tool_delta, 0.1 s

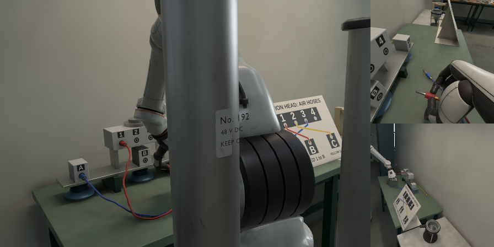R -76 403 1091, -32 88 34, 90 18 39, 0, tips 24 50 154, 27 79 156, 9 64 89, -14 61 79, -31 59 72. Base. Camera 490, -1 21 98, 100 4 0

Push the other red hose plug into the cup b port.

R525477519509494489500t504524487i504476484m500499500r500500500l501500500 B500500500
